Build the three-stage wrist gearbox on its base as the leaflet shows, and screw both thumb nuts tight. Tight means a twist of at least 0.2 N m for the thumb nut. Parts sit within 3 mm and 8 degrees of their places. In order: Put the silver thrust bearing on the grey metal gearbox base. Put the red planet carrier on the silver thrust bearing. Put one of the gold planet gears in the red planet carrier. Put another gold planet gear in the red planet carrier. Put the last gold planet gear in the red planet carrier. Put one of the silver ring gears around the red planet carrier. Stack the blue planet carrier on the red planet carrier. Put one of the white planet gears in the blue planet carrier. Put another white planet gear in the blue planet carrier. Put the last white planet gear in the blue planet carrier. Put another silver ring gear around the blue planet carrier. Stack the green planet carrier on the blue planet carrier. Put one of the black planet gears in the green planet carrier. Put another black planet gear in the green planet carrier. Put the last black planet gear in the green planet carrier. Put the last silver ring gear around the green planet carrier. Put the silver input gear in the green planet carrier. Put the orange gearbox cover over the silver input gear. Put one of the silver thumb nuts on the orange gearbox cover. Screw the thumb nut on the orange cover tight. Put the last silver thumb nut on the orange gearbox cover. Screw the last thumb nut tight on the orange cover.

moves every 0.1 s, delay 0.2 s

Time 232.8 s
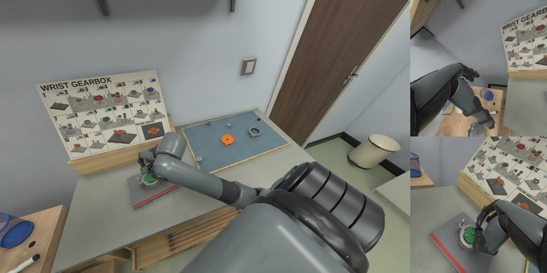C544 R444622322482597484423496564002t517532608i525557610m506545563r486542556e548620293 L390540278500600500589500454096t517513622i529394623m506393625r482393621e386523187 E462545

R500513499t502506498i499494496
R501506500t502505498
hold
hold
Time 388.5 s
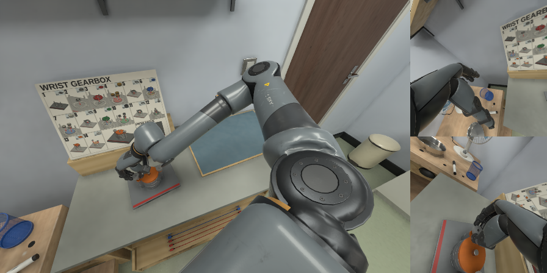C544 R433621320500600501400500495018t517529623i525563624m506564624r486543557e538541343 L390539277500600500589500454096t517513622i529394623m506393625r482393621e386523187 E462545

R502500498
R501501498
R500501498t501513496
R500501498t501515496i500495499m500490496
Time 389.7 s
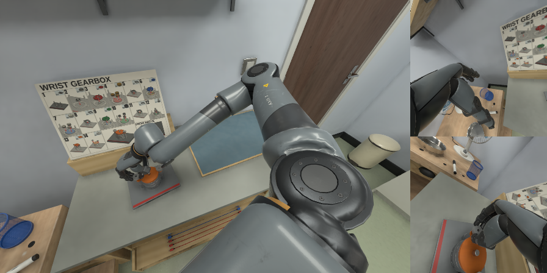C544 R433622320500600501400500495018t517529623i525563624m506564624r486543557e538541343 L390539277500600500589500454096t517513622i529394623m506393625r482393621e386523187 E462545

hold
R500500500
R500501500
R500503499
R501504499
R501503500
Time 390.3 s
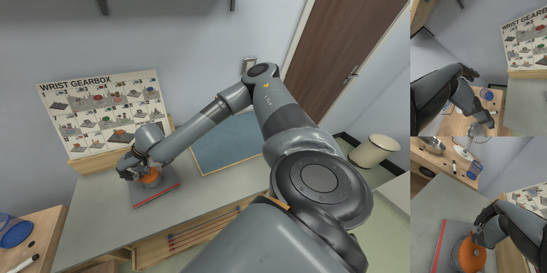C544 R433622320500600501400500495018t517529623i525563624m506564624r486543557e538542344 L390539277500600500589500454096t517513622i529394623m506393625r482393621e386523187 E462545

R500501500
hold
hold
hold
hold
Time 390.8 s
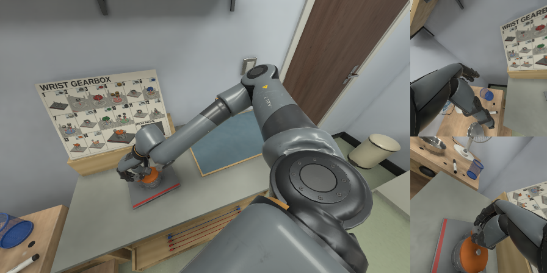C544 R433623319500600501400500495019t517528623i525563624m506565625r486543557e538543344 L390539277500600500589500454096t517513622i529394623m506393625r482393621e386523187 E462545

hold
Rt500508498i500498500m500494498
Rt500503499i500499500m500498499
Rt500499500i500501500m500501500
Rt500499500m500501500
Rt500498500i500502500m500502500
Rt500498500i500503500m500502500
Rt500494500i501506500m500507500r500499501
Rt500489500i501512500m500511500r500499505
Rt500487500i501514500m500513500
Rr500499505
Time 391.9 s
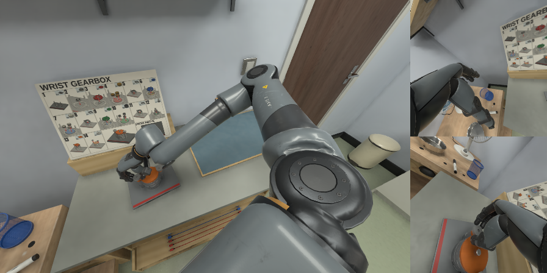C544 R433623319500600501400500495029t517524623i525568624m506570625r487542557e538543344 L390539277500600500589500454096t517513622i529394623m506393625r482393621e386523187 E462545

Rr500499505
Rr500499505
hold
hold
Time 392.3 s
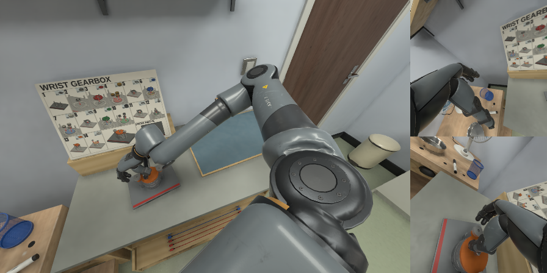C544 R433623319500600501400500495051t517513623i527580624m506581625r487541564e538543344 L390539277500600500589500454096t517513622i529394623m506393625r482393621e386523187 E462545

hold
R496501501
R492501501500499500500
R493500501
hold
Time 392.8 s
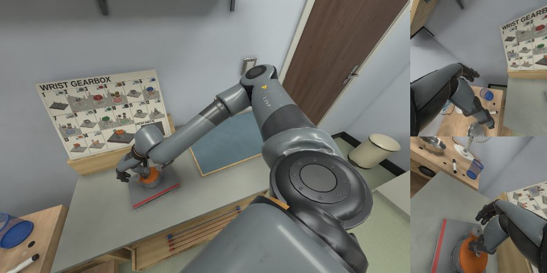C544 R431623320500600501400500495052t516512623i527581624m506581625r487540566e537543344 L390539277500600500589500454096t517513622i529394623m506393625r482393621e385523187 E462545

hold
hold
R497500500
R493500498
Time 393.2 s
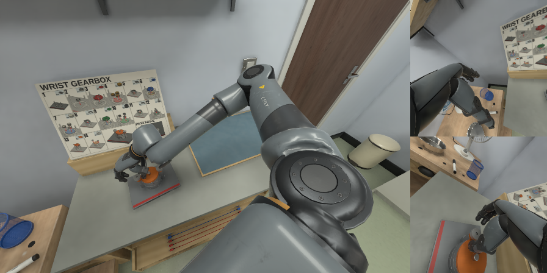C544 R430623320500600501400500494052t516512623i527581624m506581625r487540566e535543344 L390539277500600500589500454096t517513622i529394623m506393625r482393621e386523187 E462545

R492500493
R493500488
R491500489
R488500492t501505501
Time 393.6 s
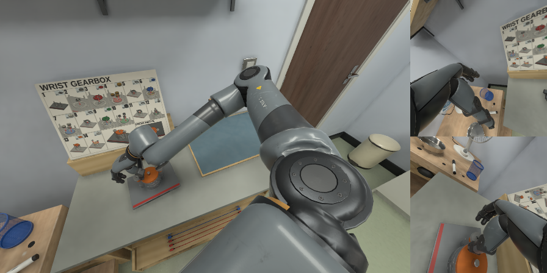C545 R428624318500600501400500494055t516509623i527581624m506581625r487540566e533543343 L390539277500600500589500454096t517513622i529394623m506393625r482393621e386523187 E462545

R485499497t501507501
R484499504
R487500511t499508500
R492500515t497507500
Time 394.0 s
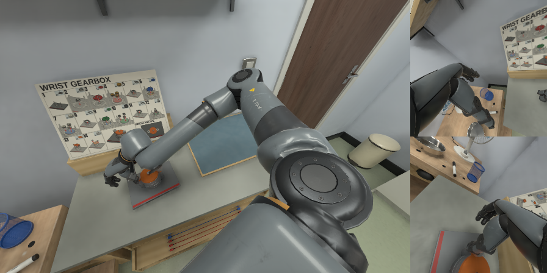C544 R423623315500600501400500494055t519509624i527581624m506581625r487540566e528545343 L390539278500600500589500454096t517513622i529394623m506393625r482393621e385523187 E462545

R499500518t495504499
R505501518t495500499
R510501515t496497499e510494501
R514501510t497493500e512494501
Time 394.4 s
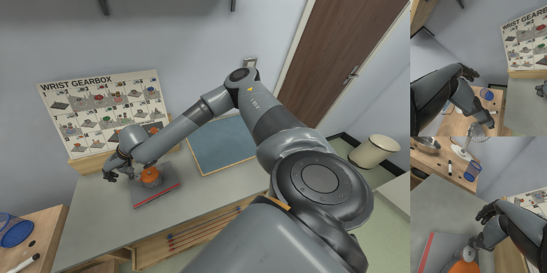C544 R420623321500600501400500494044t519520624i527581624m506581625r487540566e526544343 L390539278500600500589500454096t517513622i529394623m506393625r482393621e386523187 E462545

R516501503t498491500
R516501496t499490501
R512500490t501491501
R508499486
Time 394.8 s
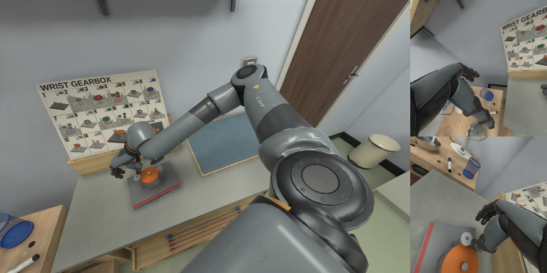C545 R426624324500600501400500494048t514516623i527581624m506581625r487540566e531542343 L390539277500600500589500454096t517513622i529394623m506393625r482393621e386523187 E462545

R502500485t503497500
R496501486t503500500
R491500488t502503500
R488500493t501505500
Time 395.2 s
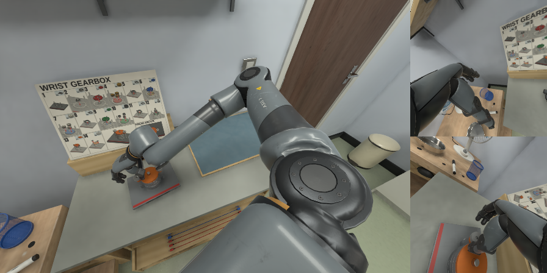C544 R428624318500600501400500494056t516508624i527581624m506581625r487540566e533544344 L390539277500600500589500454096t517513622i529394623m506393625r482393621e385523187 E462545

R486500499t500506500
R486500504
R488499510t498507500
R491500516t497506499
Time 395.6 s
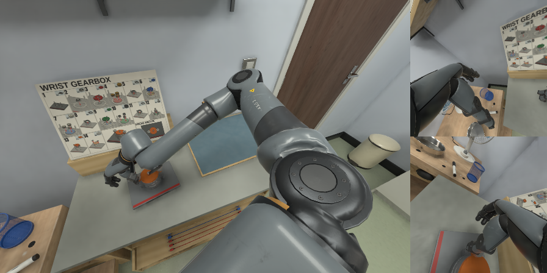C544 R423624315500600501400500494055t519509624i527581624m506581625r487540566e528545343 L390539278500600500589500454096t517513622i529394623m506393625r482393621e385523187 E462545

R498500519t495504499
R505501518t494500499e504492500
R511501515t495497500
R514501510t496494501
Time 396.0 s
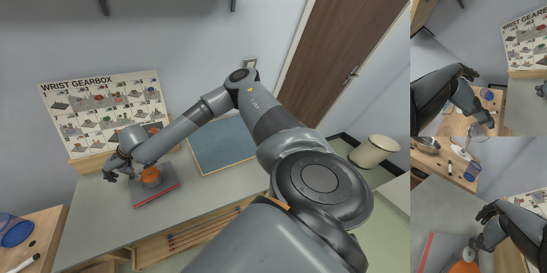C544 R420623320500600501400500494045t519519623i527581624m506581625r487540566e526545343 L390539278500600500589500454096t517513622i529394623m506393625r482393621e386523187 E462545

R516502503t498492501
R515500496t500492501
R512500490t501494500
R507500487t502496500
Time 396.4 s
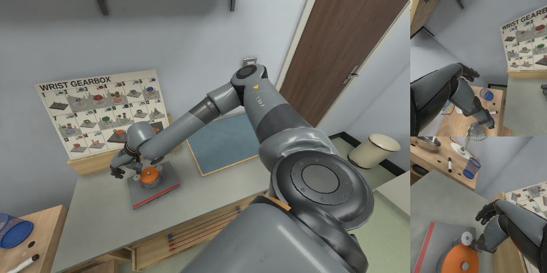C545 R426624323500600501400500494050t513515623i527581624m506581625r487540566e530542343 L390539277500600500589500454096t517513622i529394623m506393625r482393621e386523187 E462545

R501500485t503499500
R496500486t503500500
R491500488t503502500
R488500493t502503500
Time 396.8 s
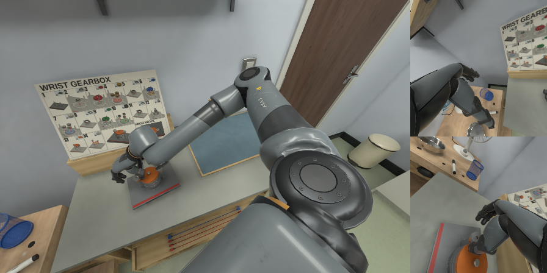C544 R428624318500600501400500494056t515508624i527581624m506581625r487540566e533544344 L390539277500600500589500454096t517513622i529394623m506393625r482393621e385523187 E462545

R486499498t501505500
R486500504t500505500
R488500511t499506500
R492500515t497507500
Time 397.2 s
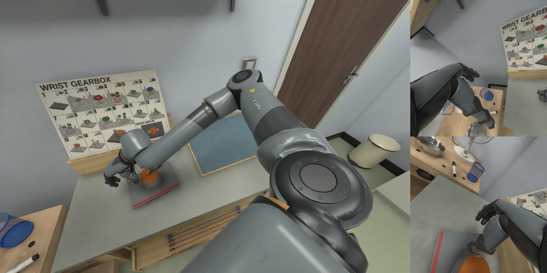C544 R423624315500600501400500494056t519508624i527581624m506581625r487540566e528545343 L390539277500600500589500454096t517513622i529394623m506393625r482393621e385523187 E462545

R498500519
R504501519t493501500e504494500
R511501516t494497500e510494501
R515501510t495494500e513495501 L502499501
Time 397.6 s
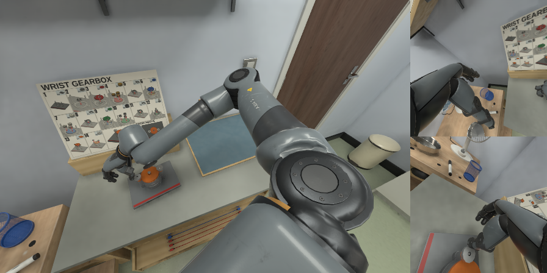C544 R420623321500600501400500494046t520519623i527581624m506581625r487540566e526545343 L390539278500600500589500454096t517513622i529394623m506393625r482393621e386523187 E462545

R517501503t497492500
R516501496t499491500
R512500491t501494500
R507500486
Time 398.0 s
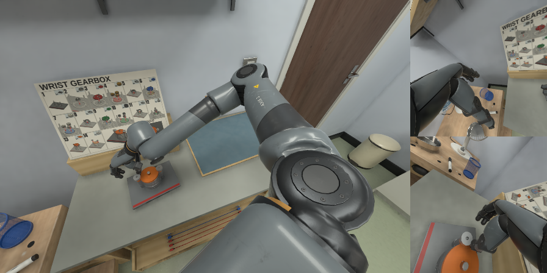C545 R426623324500600501400500494050t513514623i527581624m506581625r487540566e531542343 L390539278500600500589500454096t517513622i529394623m506393625r482393621e386522187 E462545

R501500485t502499500
R496501486t503501500
R491501489t503502500
R488500492t503504500
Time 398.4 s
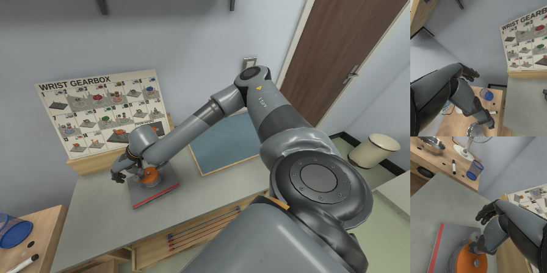C544 R428623318500600501400500494056t515509623i527581624m506581625r487540566e533543344 L390539278500600500589500454096t517513622i529394623m506393625r482393621e385522187 E462545

R485499498t501506500
R485499504t500506500
R488499511t499507500
R492500516t497506500
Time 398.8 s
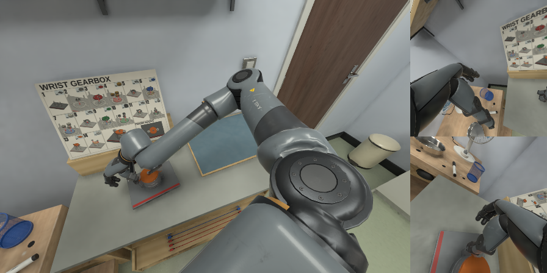C544 R423623315500600501400500494056t519508623i527581624m506581625r487540566e528545343 L390539278500600500589500454096t517513622i529394623m506393625r482393621e385523187 E462545

R499501519t495504500 L500500501
R505501518t494500500e504494500
R511501515t495497500e510493501 L501500501
R515501510t496494500e513495501
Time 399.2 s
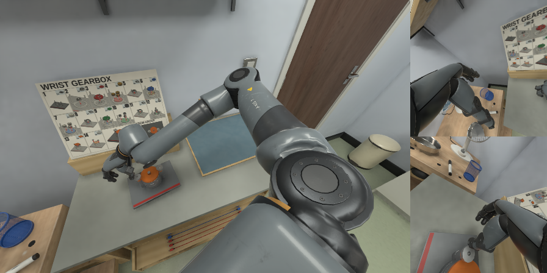C544 R420623321500600501400500494045t519519623i527581624m506581625r487540566e526544343 L390539278500600500589500454096t517513622i529394623m506393625r482393621e386523187 E462545

R517502503t498492501
R515501496t500493501
R511500490t501494501
R507499488t502497500
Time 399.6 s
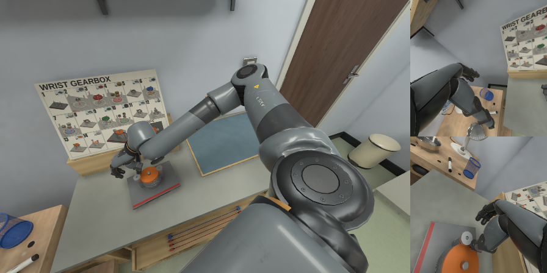C545 R426623323500600501400500494050t514514624i527581624m506581625r487540566e531542343 L390539277500600500589500454096t517513622i529394623m506393625r482393621e386523187 E462545

R503500491
Rt502500500
Rt502501500
hold
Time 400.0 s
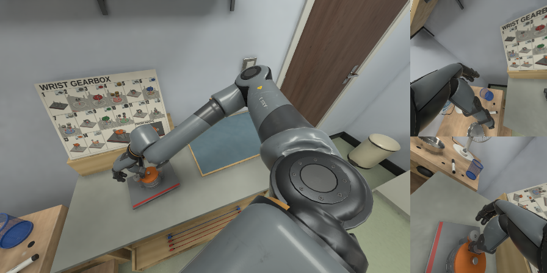C544 R428623320500600501400500494055t515509624i527581624m506581625r487540566e534543344 L390539277500600500589500454096t517513622i529394623m506393625r482393621e386523187 E462545

Rt502503499
R499500500
R498500499t502504499
R497500497
R498499495t502505500
R498499494t502507500
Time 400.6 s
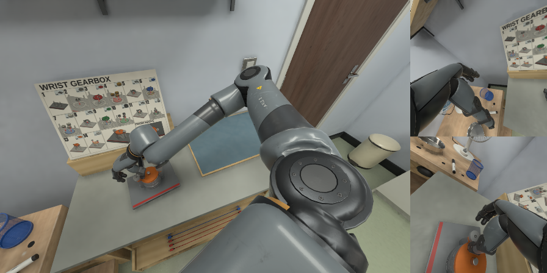C544 R428624320500600501400500494055t516509623i527581624m506581625r487540566e533543343 L390539277500600500589500454096t517513622i529394623m506393625r482393621e385523187 E462545

R497499493
R496500494t501508501
R496500495
R495500496t500508500
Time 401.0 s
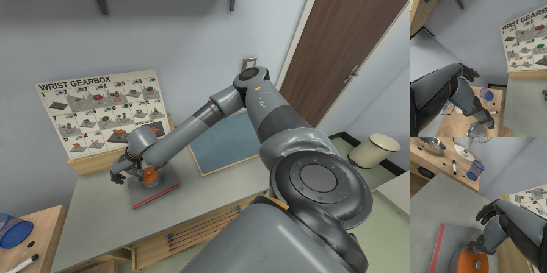C544 R427624318500600501400500494054t518510623i527581624m506581625r487540566e532544344 L390539277500600500589500454096t517513622i529394623m506393625r482393621e385523187 E462545

R494500497
R493499498t499507500
R493499499
R493500501t498504500
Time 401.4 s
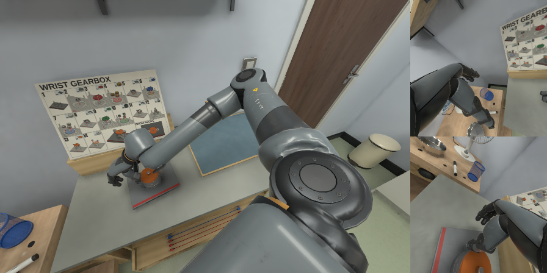C544 R426624315500600501400500494051t519513624i527581624m506581625r487540566e530545343 L390539277500600500589500454096t517513622i529394623m506393625r482393621e385523187 E462545

R494500503
R495500504t497499499
R496500504t496498499
R496500505t496497500
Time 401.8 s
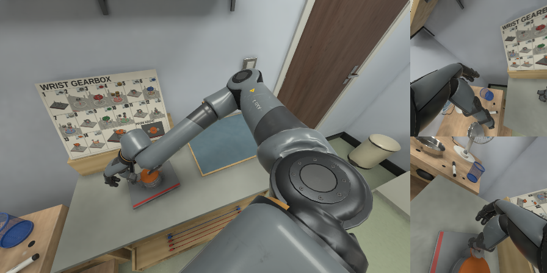C544 R423624315500600501400500494046t519518624i527581624m506581625r487540566e528545343 L390539278500600500589500454096t517513622i529394623m506393625r482393621e386523187 E462545

R496500506t496496500
R497500507t495495500
R499500508
R500501509t494494500
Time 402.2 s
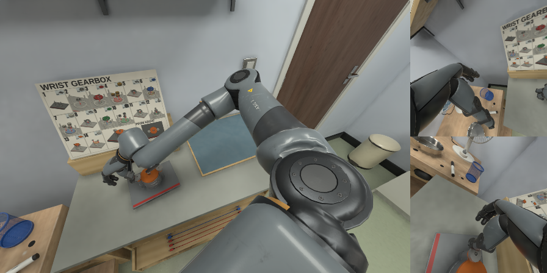C544 R421624316500600501400500494047t519517623i527581624m506581625r487540566e526545343 L390539278500600500589500454096t517513622i529394623m506393625r482393621e386523187 E462545

R501501509
R503502509t494492500
R504502509t495491500
R504502509t496489500
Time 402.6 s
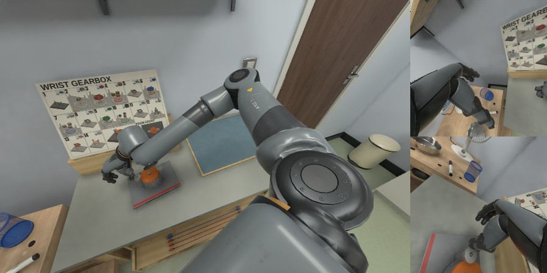C544 R420623319499600501400500494047t517517623i527581624m506581625r487540566e526545343 L390539278500600500589500454096t517513622i529394623m506393625r482393621e386523187 E462545

R505502507t498488500
R506502505t500488499e503495500
R506501504e503497500
R506501503t503491500e506499501
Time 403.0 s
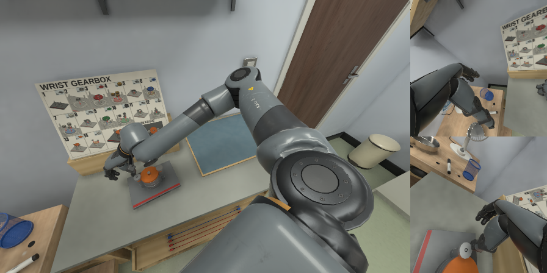C544 R421623322500600501400500494049t513515623i527581624m506581625r487540566e527544343 L390539277500600500589500454096t517513622i529394623m506393625r482393621e386523187 E462545

R507501502t504494500e507500501
R507501501t504497500e507499501
R506500500t504500500e507499501
R506500499t503502501e504499500
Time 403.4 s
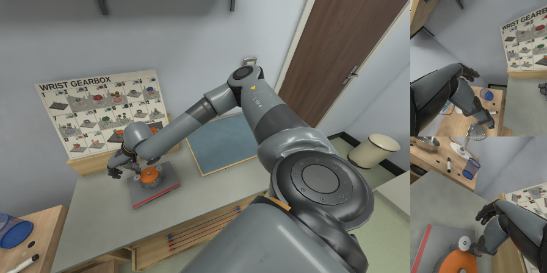C544 R423624324500600501400500494058t514506623i527581624m506581625r487540566e529543343 L390539278500600500589500454096t517513622i529394623m506393625r482393621e386523187 E462545

R506500499t502504501
R505499498t502505501
R504499496t502505500
R504500495t502505500
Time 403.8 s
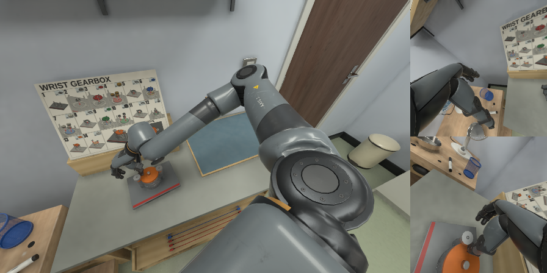C545 R425624324500600501400500494058t516506623i527581624m506581625r487540566e531542343 L390539277500600500589500454096t517513622i529394623m506393625r482393621e386523187 E462545

R503500495
R502500494t502505500
R502500493t502505500
R501500493
